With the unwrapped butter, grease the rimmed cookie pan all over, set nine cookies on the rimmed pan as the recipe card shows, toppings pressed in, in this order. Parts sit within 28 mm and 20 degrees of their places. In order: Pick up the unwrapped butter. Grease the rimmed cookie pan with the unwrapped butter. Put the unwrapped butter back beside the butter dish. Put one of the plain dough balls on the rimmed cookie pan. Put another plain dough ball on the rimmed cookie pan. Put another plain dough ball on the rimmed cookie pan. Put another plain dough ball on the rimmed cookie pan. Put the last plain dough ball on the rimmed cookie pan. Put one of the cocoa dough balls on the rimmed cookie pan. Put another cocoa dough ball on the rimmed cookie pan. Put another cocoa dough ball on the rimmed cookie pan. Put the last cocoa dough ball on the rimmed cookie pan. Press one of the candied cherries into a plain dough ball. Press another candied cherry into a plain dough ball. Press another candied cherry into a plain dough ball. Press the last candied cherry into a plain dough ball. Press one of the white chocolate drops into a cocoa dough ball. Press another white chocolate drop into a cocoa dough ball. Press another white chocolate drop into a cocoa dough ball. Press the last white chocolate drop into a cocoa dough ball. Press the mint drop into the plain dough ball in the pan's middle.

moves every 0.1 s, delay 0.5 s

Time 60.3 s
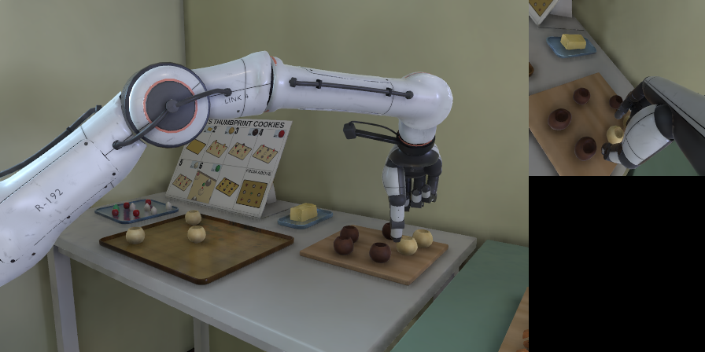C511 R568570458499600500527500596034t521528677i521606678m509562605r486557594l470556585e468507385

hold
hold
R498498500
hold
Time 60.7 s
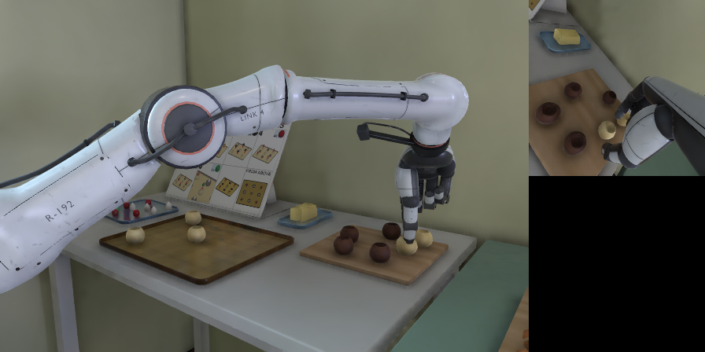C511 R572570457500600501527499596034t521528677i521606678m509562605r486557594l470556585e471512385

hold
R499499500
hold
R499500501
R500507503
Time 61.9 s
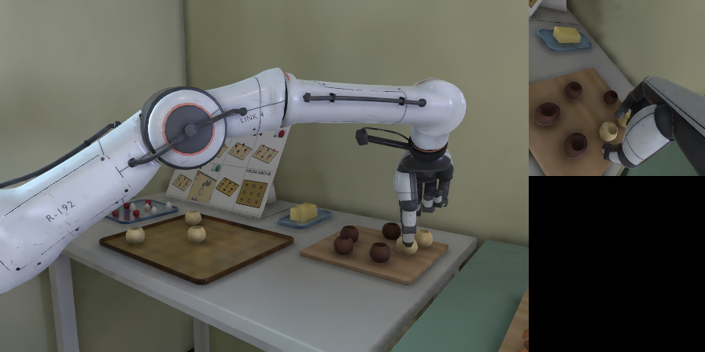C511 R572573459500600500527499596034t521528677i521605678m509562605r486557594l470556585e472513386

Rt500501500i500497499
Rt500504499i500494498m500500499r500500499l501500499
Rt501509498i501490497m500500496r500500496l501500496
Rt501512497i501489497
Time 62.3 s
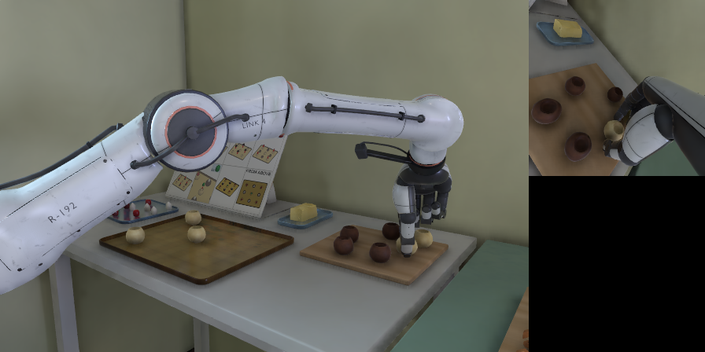C511 R572579460500600501527499596024t521534677i522598678m509562605r486557594l470556585e472513386

Rm500500495r500500496l501501496
Rt501512498i501489498m500500495r500500496l501501496
R498493500r500500496
R497482500m500500496r499501496l500501497
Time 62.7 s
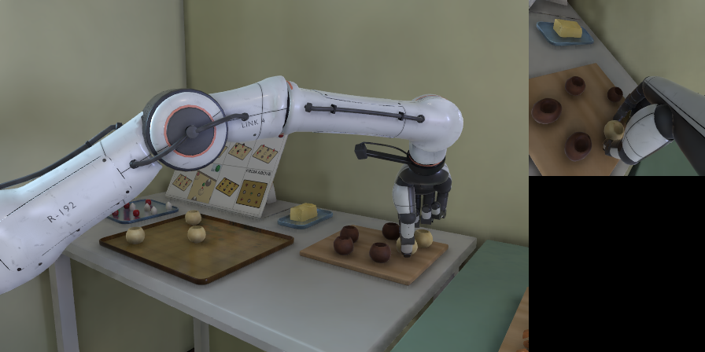C511 R572579459500600501527499596022t521535677i522595678m509562605r486557594l470556585e472513386

R489473500m500500496r499501496l500501497
R476470498
R464476497m500500496r500501496l500501497
R455486498m500500496l500501497
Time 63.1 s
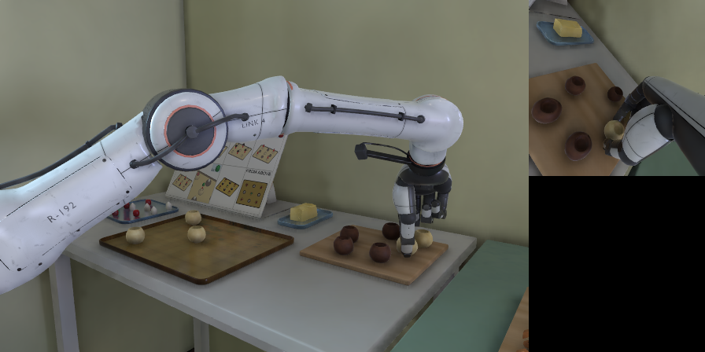C511 R572579459500600501527499596021t521536676i522594678m509562599r486557588l470556580e472513386

R449494498
R447497496m500501497r500502498l500501498
R446498494
R446498495
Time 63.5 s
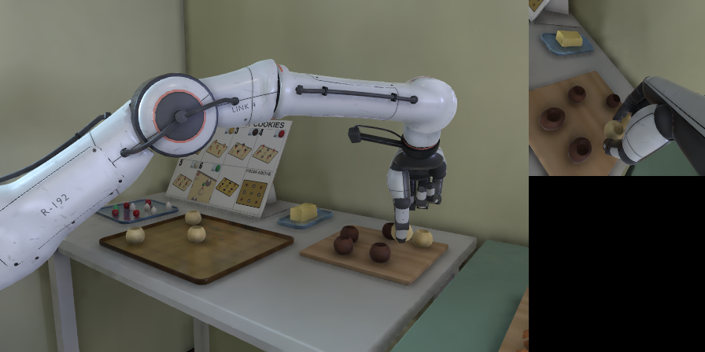C511 R567570459501600501527499596020t521536677i521594678m509562594r486558584l470558576e467506385

R447498495m500501500r499502499
R448498495
R447498495499499501500
R446499496
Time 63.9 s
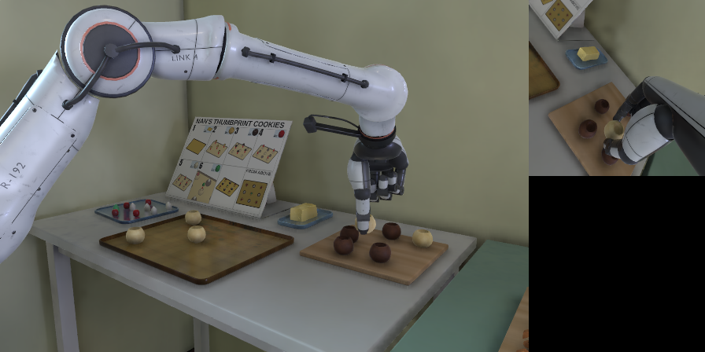C511 R547566458501600501528499596021t521536677i521594678m509562590r486559580l469559573e448489380

R447500496
R447500496
R447499496
R447499496
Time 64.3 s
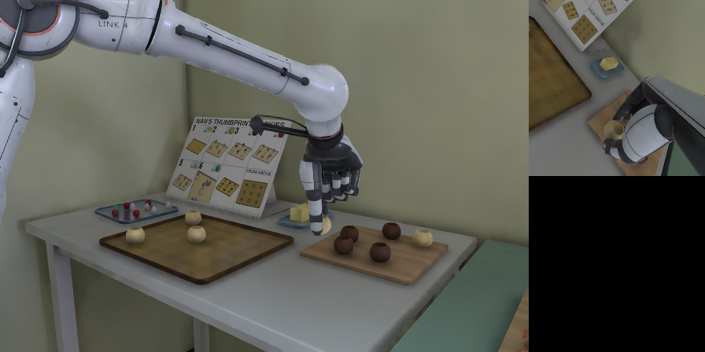C511 R524566455502600501528498596021t521536677i521594678m509564589r486561579l469560572e430478373

R449501495
R448505494
R453513494
R463523496
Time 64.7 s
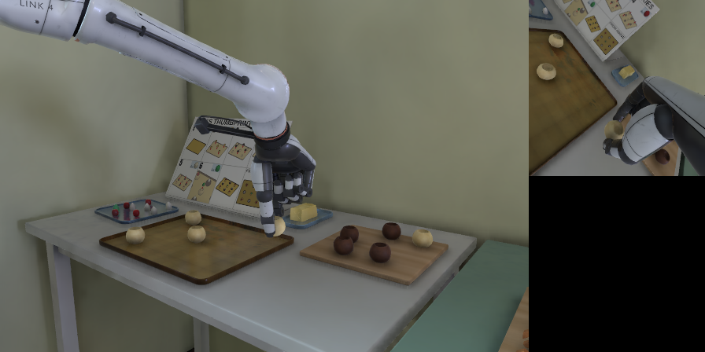C511 R500566454502600501527499596021t521536677i521594678m509564589r486561579l469560572e412474364

R477527498
R489524500
R496518500
R500510500
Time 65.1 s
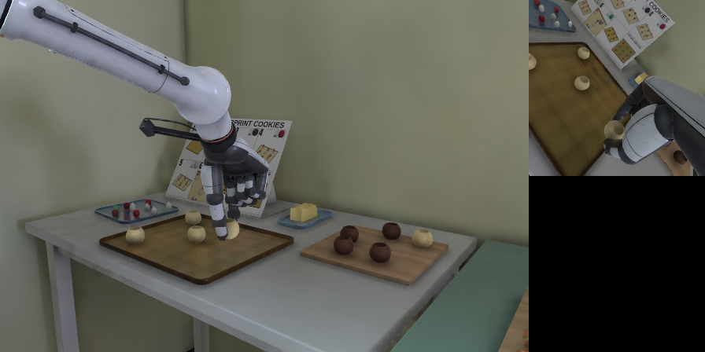C511 R477567451502600501527499596021t521536677i521594678m509564589r486561579l469560572e396473353

R501505499t500506499i501494499
R501502499t500501500i500499500
Rt500499500i500501500
Rt500498500i500501500
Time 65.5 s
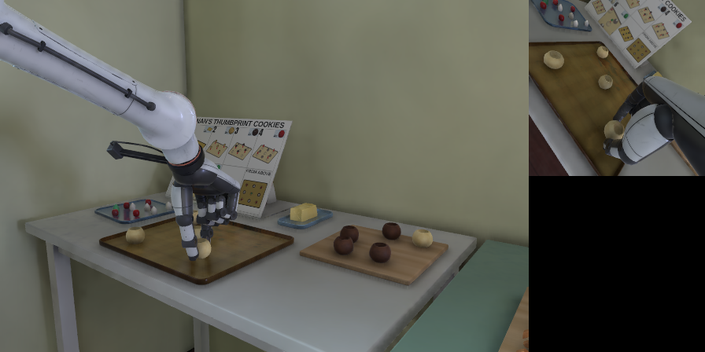C511 R466578450501600500527499596021t521536677i521594678m509564589r486561579l469560572e393474349

Rt500498500i500502500
Rt500497500i500502500
Rt500493500i500509500m500499505r500499502l500499502
Rm500498510r500497509l501497508
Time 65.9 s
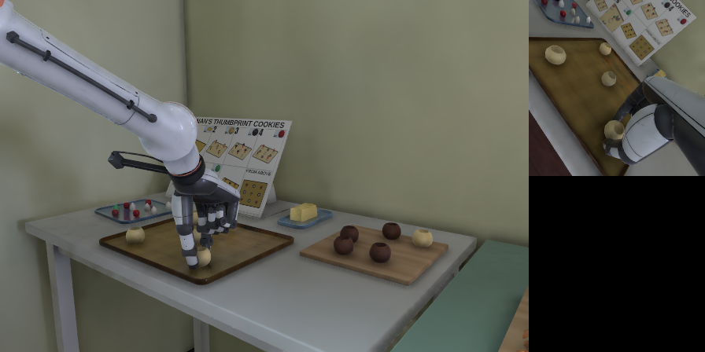C511 R466581450501600500527500596022t521536677i521595678m509564589r486561579l469560572e394474350

Rm500497511r500499507l501498505
R501501499t500499500m500500509r500499504l501498508
Rm499500506r500497505l501499506
Rm499501504r500497505
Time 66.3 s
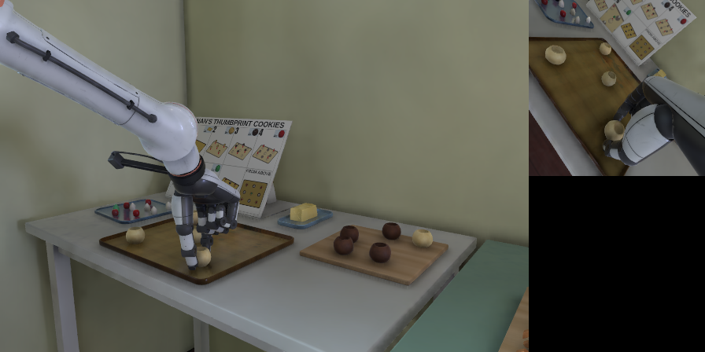C511 R466581450501600500527500596026t521533677i521597678m509564589r486561579l469560572e394474350

Rr500499506
Rm500500502r500500503
R500498500r500501502
R502489500l500500501
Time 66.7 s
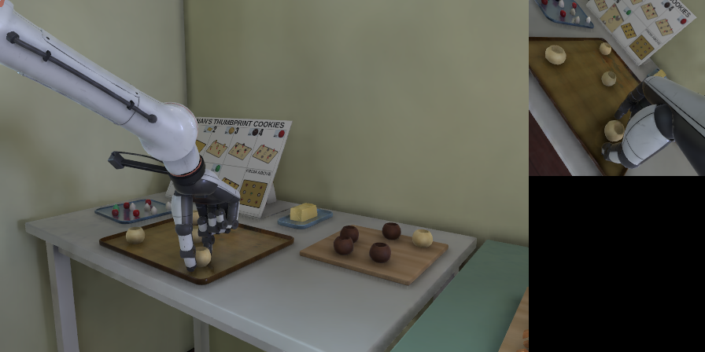C511 R466581450501600500527499596034t521527677i521605679m509561601r486559586l469557579e394474350

R505479500
R517474502500503500500
R532473505500507500500
R543482507500509501500
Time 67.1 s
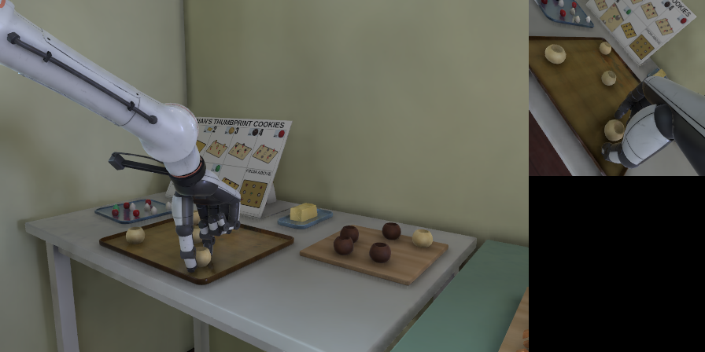C511 R466581450501600500527500596035t521528677i521606679m508562605r486556593l470556584e394473350

R550491507500510500500
R553498508500511500500
R553499509500511499500
R554499508500511499500
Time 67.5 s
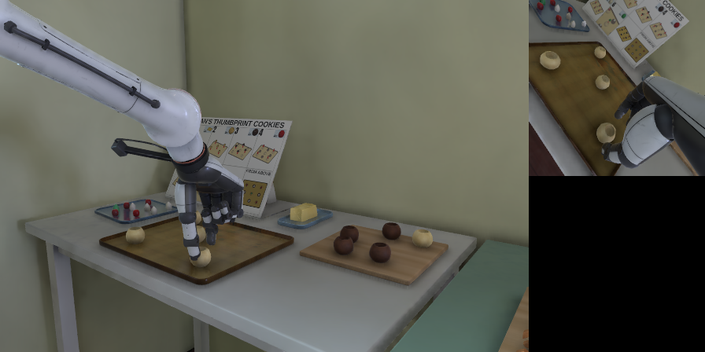C511 R469574451501600501528499596035t521528677i521606679m509561605r486557594l469556585e394474350

R554499507500511498500
R553499507500511498500
R553499508501511498500
R552500508501511498500
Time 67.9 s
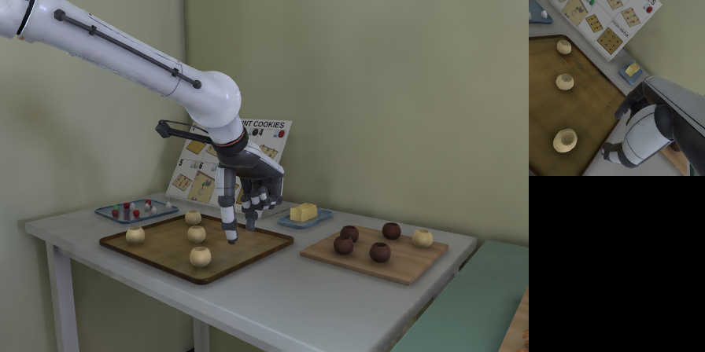C511 R490569454499600500542500591035t521528677i521606679m509561605r486557594l469556585e404473360

R552501507500512498500
R553500508500512498500
R552500510501511498500
R552500509501511498500
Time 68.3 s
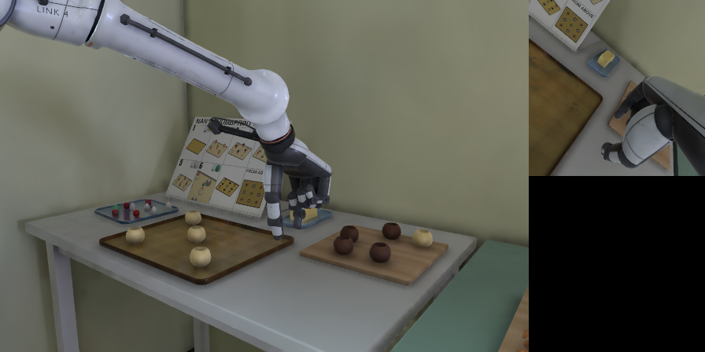C511 R514568457499600500557501582035t521528677i521606679m509561605r486557594l469556585e419475370

R554500508500511498500
R553500508500511498500
R552500509501511497500
R548500508501510497500
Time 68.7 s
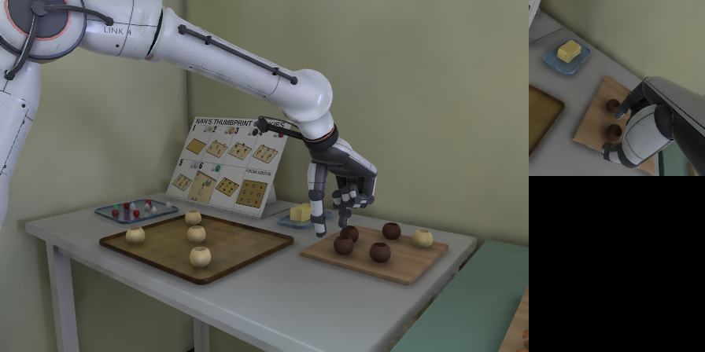C511 R537569461499600500570501571035t521528677i521606679m509561605r486557594l469556585e434481379

R543500506500509498500
R534500505500508498500
R525500504500506498500
R513499502
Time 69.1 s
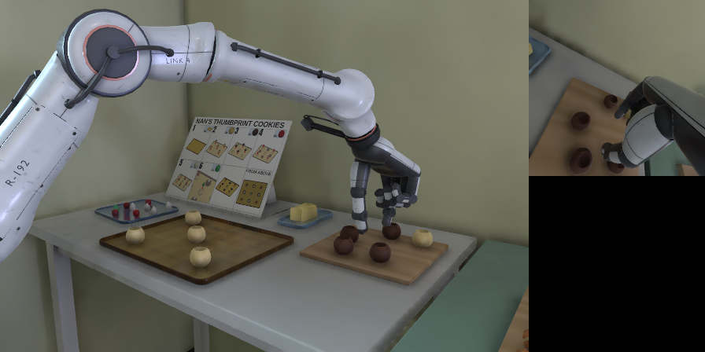C511 R560569465498600500581502559035t521528677i521606679m509561605r486557594l469556585e450492387

hold
hold
hold
hold
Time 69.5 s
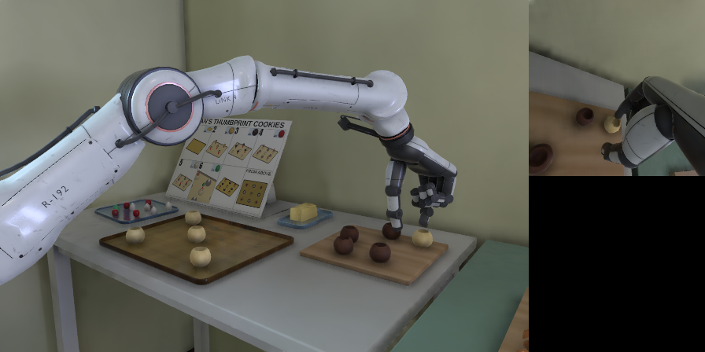C511 R579570468499600500588501547035t521528677i521606679m509561605r486557594l469556585e463508395

hold
hold
hold
R498499500
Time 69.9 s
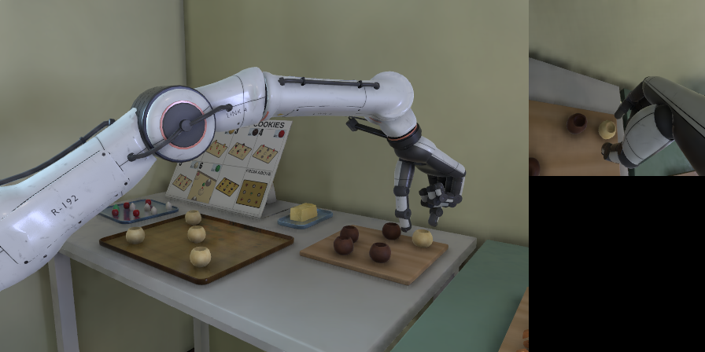C511 R582569468500600500589500545035t521528677i521606679m509561605r486557594l469556585e466512396

hold
R499498500
hold
R501503500
R505511502
R507517503t500506500i500493500
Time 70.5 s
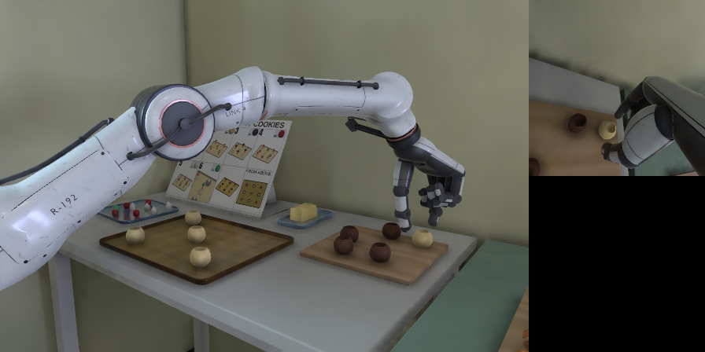C511 R582570468500600500589500545035t521528677i521606679m509561605r486557594l469556585e465511396

R505518502
R502513501t500506500i500493500
R500507500t501505500i500493500
R499503499t501505500i500493500
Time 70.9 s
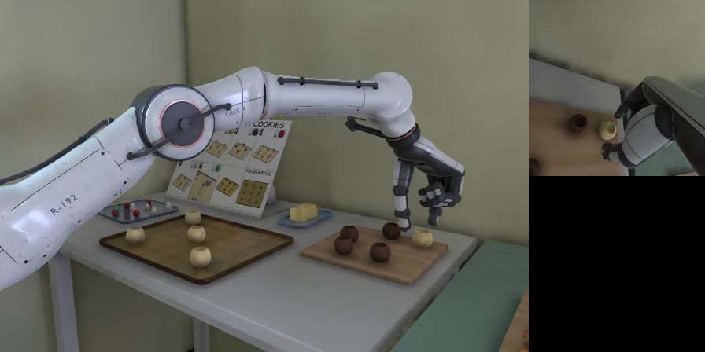C511 R583570469501600500589500545035t521528677i521606679m509561605r486557594l469556585e466512396

Rt500505500i500492500
Rt500502499i500496499
Rt500506498i501492497m500501498r500500498l501500498
Rt500510497i501489496m500499495r500500496l501501496
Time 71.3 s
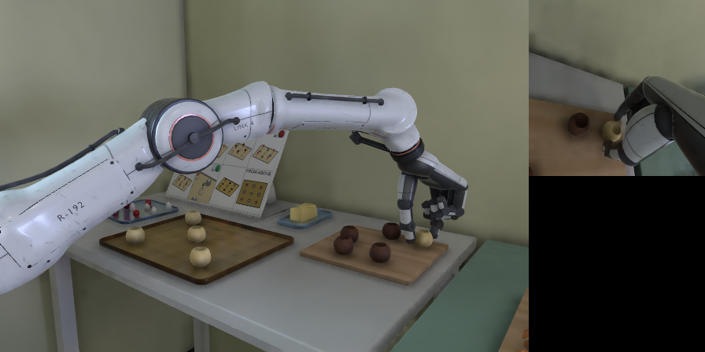C511 R585577470500600500589500545026t521533677i522600679m509561605r486557594l469556585e468516397

R499499500t500513497i501488497m500500495r500500496
Rm500500495r500500496l501501496
R498494500t501512498m500500495r500500496l501501497
R497484500r500501496l501501497
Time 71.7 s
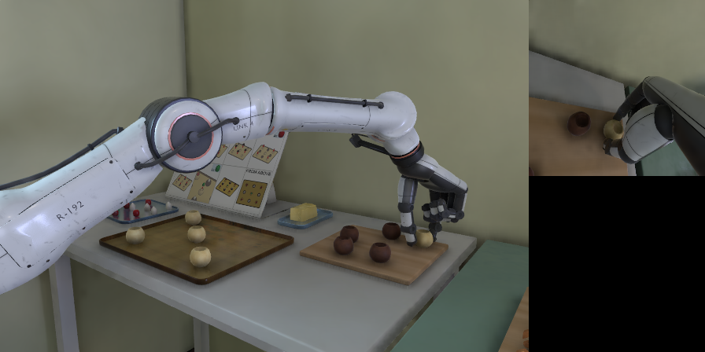C511 R585578470500600500589500545021t522536677i522595679m509561605r486557594l469556585e468516397

R490475501m500500496r500501496l500501497
R478471503500499500500m500500496r500501496l500500497
R465475505500498500500m500500496r500501496l500501497
R456484506500497500500m500500496r500501496l500501497
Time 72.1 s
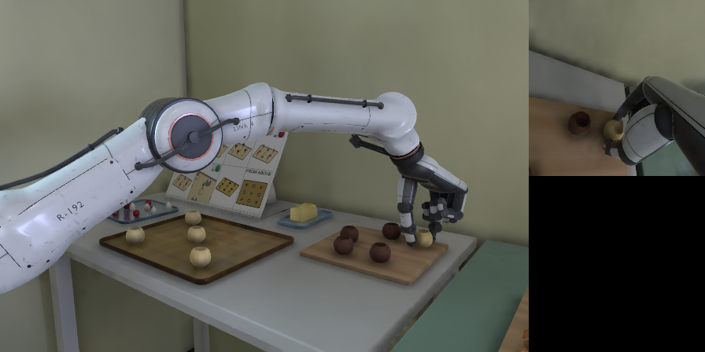C511 R585579470500600500589500545020t521536676i522594678m509562600r486557589l470557581e468516397

R451492508500497500500
R450496507500497501500m500501497r499502498l500501498
R450497508500497501500
R450498508499497501500t500512497m500502498r499502499
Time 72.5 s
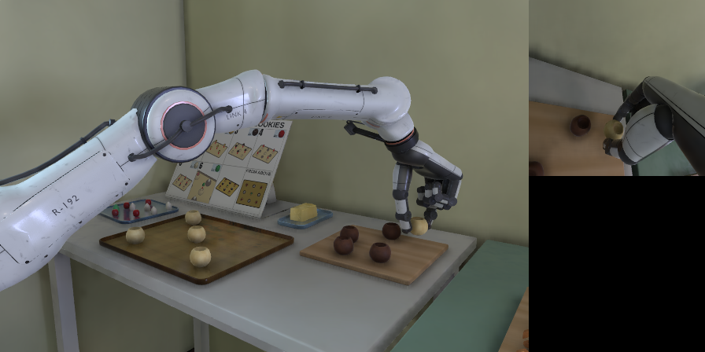C511 R581570470501600500589500546020t522536677i521594678m509562595r486558584l470558577e464510396

R448498509499497501500
R449498508500497501500
R448498508500496501500
R448498508499496501500
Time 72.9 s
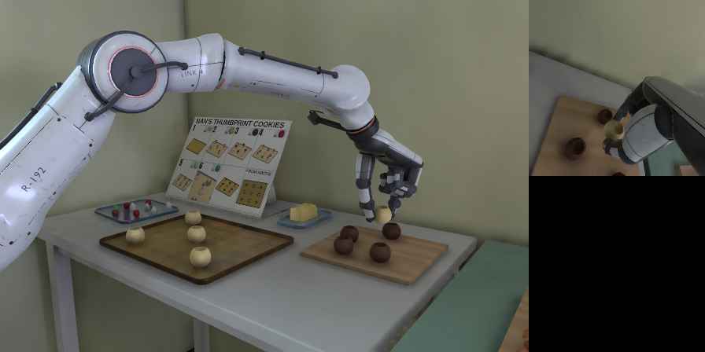C511 R560566474501600501587499550020t522536677i521594678m509562591r486559581l469559573e449494392

R450498507499497501500
R450499506500497502500
R451501506500497502500
R451506507499497501500
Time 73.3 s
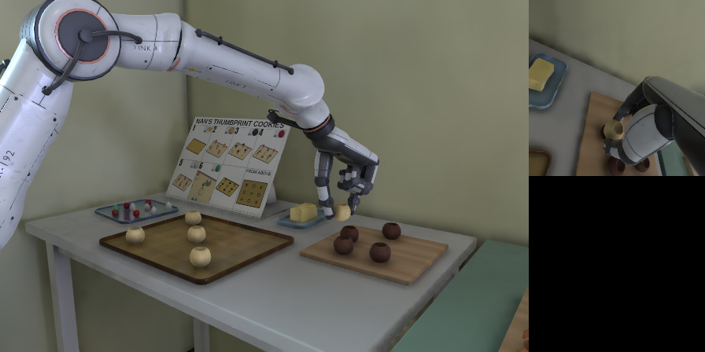C511 R539565477502600501585498553021t522537676i521594678m509564589r486560580l469560573e435484387

R455514507499497501500
R467523505
R480527503500499502500
R491525501
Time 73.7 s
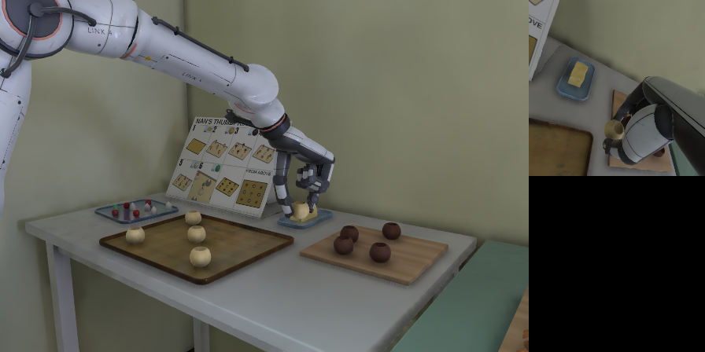C511 R516565481502600501582498557021t522537676i521594678m509564589r486560580l469560573e423478381

R498518500
R500510499
R500504499t500506499i501494499
R500502499t500501500i500499500
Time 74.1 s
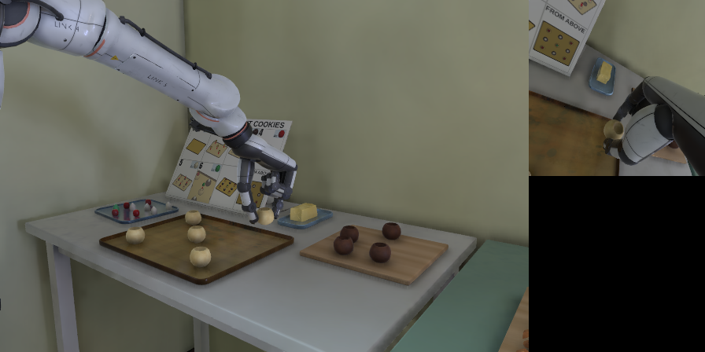C511 R497571483502600500580499560021t521537676i521594678m509564589r486560580l469560573e416476378

Rt500499500i500501500
Rt500498500i500501500
Rt500498500i500502500
Rt500498500i500502500
